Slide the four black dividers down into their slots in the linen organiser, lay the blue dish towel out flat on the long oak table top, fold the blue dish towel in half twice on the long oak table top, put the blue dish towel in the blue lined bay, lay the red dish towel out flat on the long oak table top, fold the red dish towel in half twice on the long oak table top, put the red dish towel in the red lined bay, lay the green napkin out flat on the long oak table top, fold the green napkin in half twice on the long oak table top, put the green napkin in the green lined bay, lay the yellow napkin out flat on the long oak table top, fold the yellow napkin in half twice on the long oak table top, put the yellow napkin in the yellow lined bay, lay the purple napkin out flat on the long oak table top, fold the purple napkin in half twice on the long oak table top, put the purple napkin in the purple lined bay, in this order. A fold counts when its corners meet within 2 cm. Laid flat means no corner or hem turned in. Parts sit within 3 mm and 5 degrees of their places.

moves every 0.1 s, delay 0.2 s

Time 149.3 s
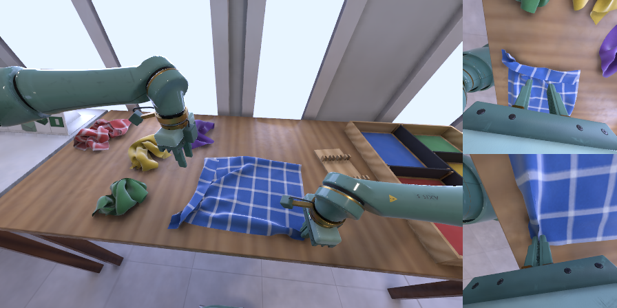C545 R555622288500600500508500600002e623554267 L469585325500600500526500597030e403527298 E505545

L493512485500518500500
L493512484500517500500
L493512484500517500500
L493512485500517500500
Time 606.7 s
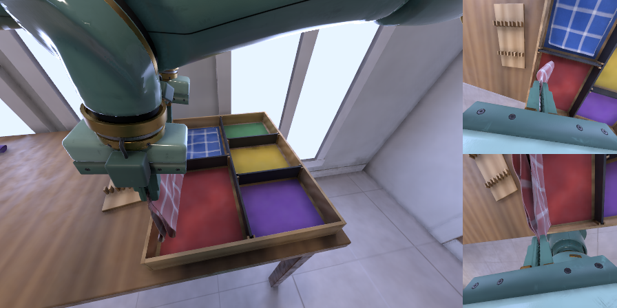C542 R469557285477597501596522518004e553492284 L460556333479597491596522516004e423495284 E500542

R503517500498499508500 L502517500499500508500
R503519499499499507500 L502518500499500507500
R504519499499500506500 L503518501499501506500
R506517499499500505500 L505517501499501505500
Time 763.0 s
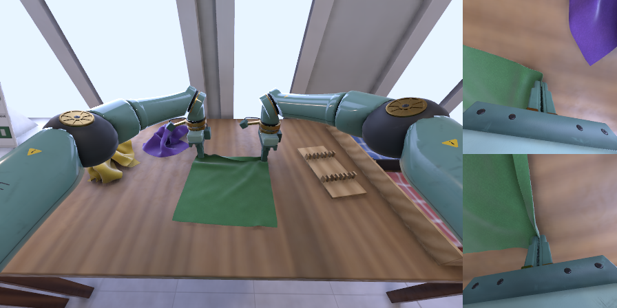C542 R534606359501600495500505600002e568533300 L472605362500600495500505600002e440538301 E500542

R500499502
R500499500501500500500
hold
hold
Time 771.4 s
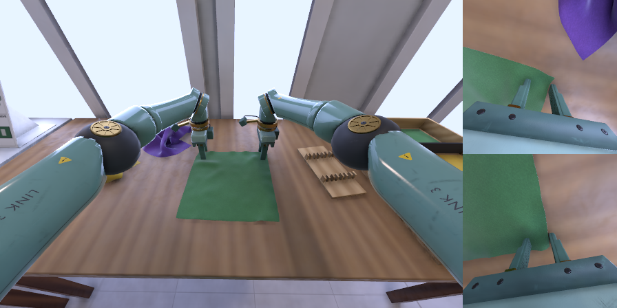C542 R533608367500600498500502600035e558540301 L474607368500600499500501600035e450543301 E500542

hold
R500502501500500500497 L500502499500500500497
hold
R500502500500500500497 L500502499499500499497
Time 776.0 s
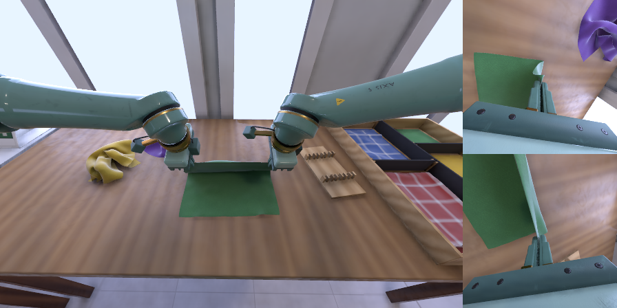C542 R533588333500593536500464593002e595508287 L471587332501593537500463593002e404519288 E500542

R502518480505500499500 L498520479505500500500
R501519482504501499500 L498519482504500501500
R501515487503501500500 L498515487502499501500
R501510492 L499510492501499501500
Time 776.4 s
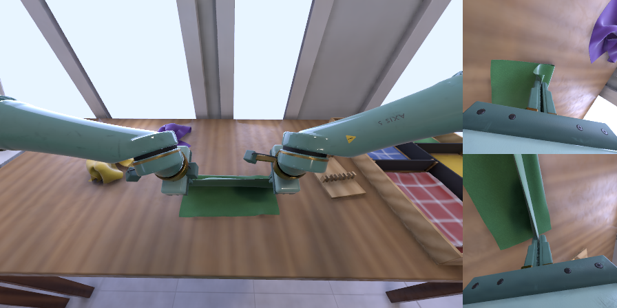C542 R533595323500590544499456590002e596510287 L471594322502590544500456590002e402522288 E500542

hold
R501502499500500499500 L499502499500500501500
hold
hold
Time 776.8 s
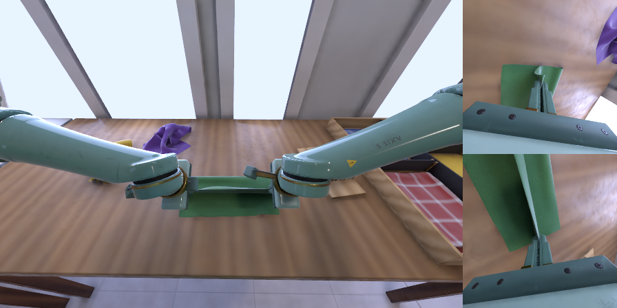C542 R533599319499588547500453588002e595512289 L471599318501588547500453588002e403524289 E500542

hold
R501502499 L499502499
R502504497 L499504496
R502506494 L499506493
R501507492 L499508490
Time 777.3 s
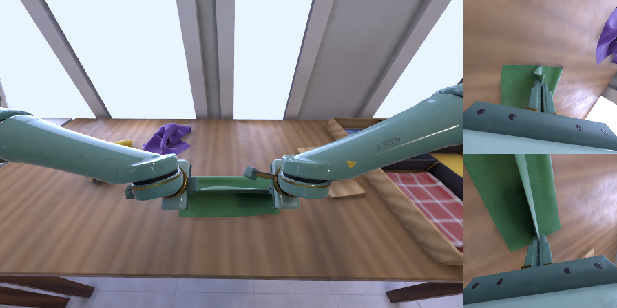C542 R533600319499588547500453588002e595513289 L471599318501588547500453588002e403524289 E500542

R501508491e494501503 L499509489
R501508492 L499509489e504502503
R501507494 L498508491e504500503
R501505496 L499505495e502501502
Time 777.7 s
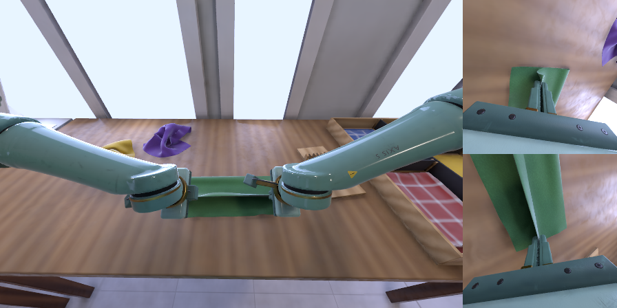C542 R533603315499588547500453588002e594514290 L471602314501588547500453588002e403526290 E500542

R501503498
hold
hold
hold
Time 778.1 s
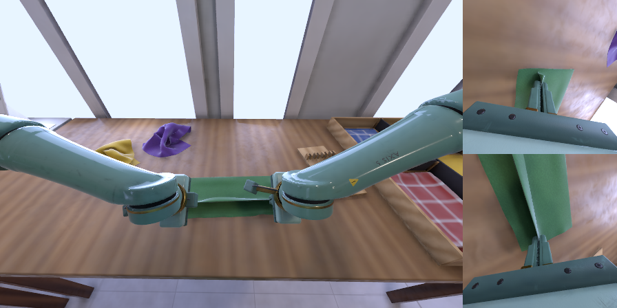C542 R533604313499588547500453588002e593514290 L471604311501588547500453588002e404526290 E500542

R501499501500500499530 L498500500500500501530
R501499501499500499500 L498499500499500501500
R501499500498500499500 L499499500498499500500
R500499500498501500500 L500500500498499500500
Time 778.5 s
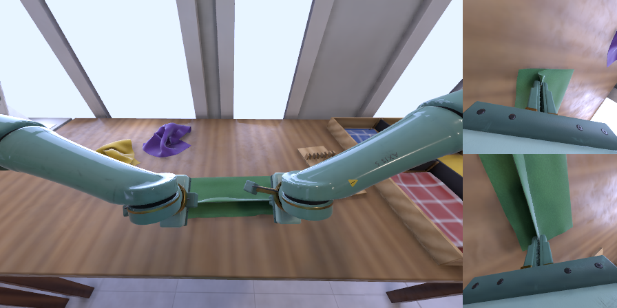C542 R533604313500588547500453588017e593514290 L470604311501588547500453588017e404526290 E500542

R500498500498500500500 L500500500498500500500
R500499500497500500500 L500499500498500500500
R500499500 L500498500498500500500
R500499499499500500500
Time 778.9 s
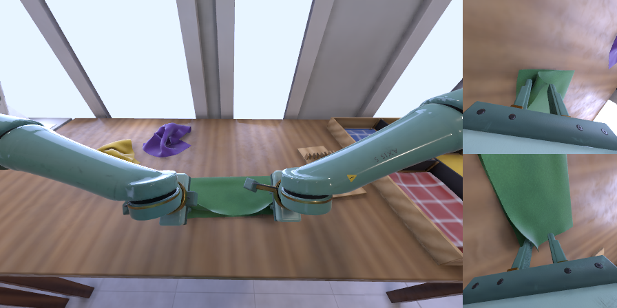C542 R533604313500590544500456590032e593514290 L470604311501590544500456590032e404526290 E500542

hold
hold
L500500500
hold
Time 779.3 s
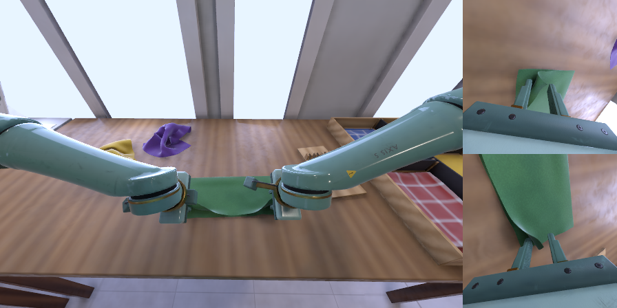C542 R533604313500591542500458591032e594514290 L470604311501591542500458591032e403526290 E500542

hold
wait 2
R500499500500500500520 L500499499499500500520
R500499500498500500500 L500499500498500500500
R501498499495500500500 L499498500496500500500
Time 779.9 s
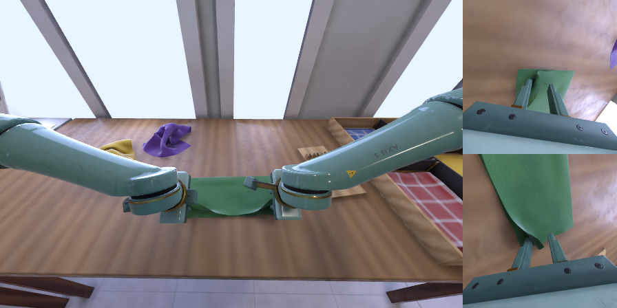C542 R533604313500591542500458591032e594514290 L470604311501591542500458591032e403526290 E500542

R501498500492500500500 L498497501492500501500
R501497500489500500500 L497497502488500501500
R501499500487500500500 L497498501486500500500
R502501500486500500500 L498501500486500499500
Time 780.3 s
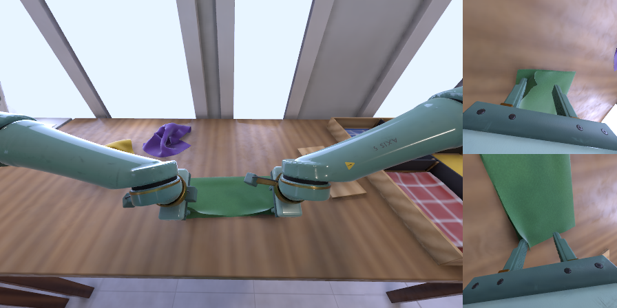C542 R534603313500593536500464593052e595513289 L470603311500593536500464593052e403525289 E500542

R501503499485500500500 L499503501486500500500
R501504499486500500500 L499504501486500500500
R500504499487500500500 L499504499486500500500
R500504498487500500500 L499504498488500500500
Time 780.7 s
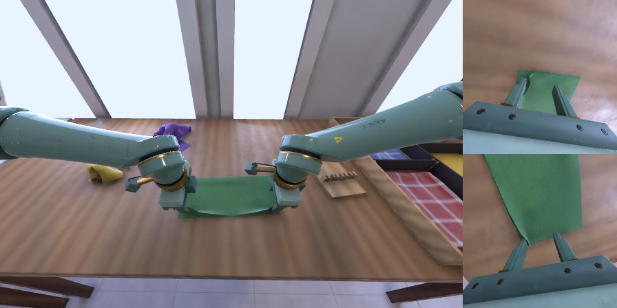C542 R534604313500599515500485599052e596515289 L469603312500599515500485599052e402526289 E500542

R500503498490500500500 L500504499491500500500
R500502498494500500500 L501502500494500500500
hold
L500500499
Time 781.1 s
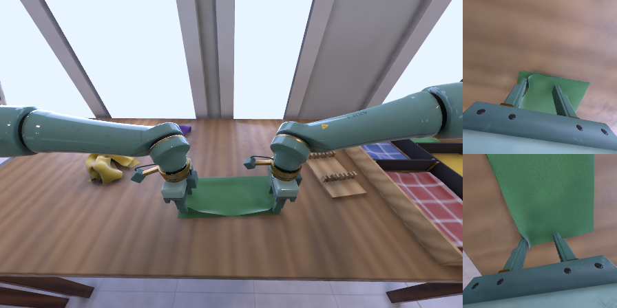C542 R534606312500600497500503600052e595518291 L469605312500600497500503600052e404528290 E500542

R500499500
hold
hold
hold
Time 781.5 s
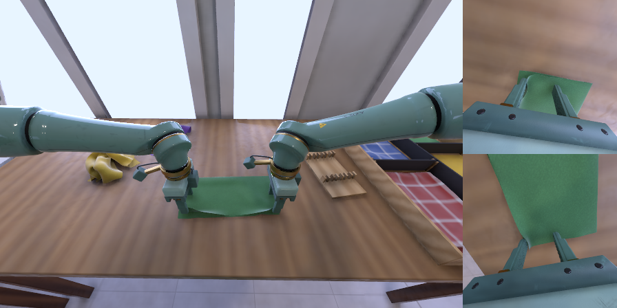C542 R534606312500600494500506600052e594519291 L469606312500600495500505600052e404529291 E500542

R500499498 L500499497
R501499495 L500499495
R501499492 L499498491
R500499490 L499498488
R500499488 L500499486
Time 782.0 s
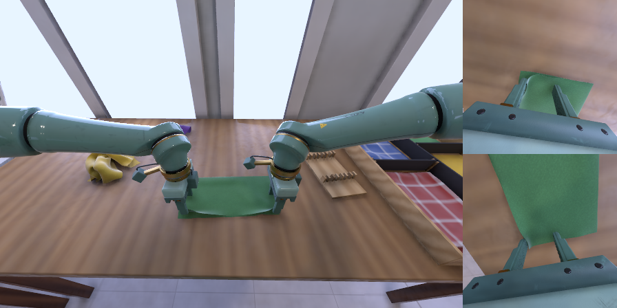C542 R534606311500600495500505600052e595518291 L469606311500600495500505600052e404529291 E500542

R501499487 L500499485
R501499487 L500499485
R500499486 L500500485
R499500486 L500500485
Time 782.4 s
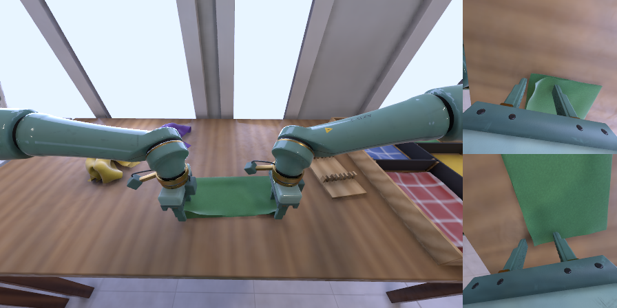C542 R534606307500600495500505600052e596518290 L469605305500600495500505600052e402528289 E500542

R500500487 L500500485
R500501488 L500500486
R500501489e500497499 L500501488
R500502492 L500503491
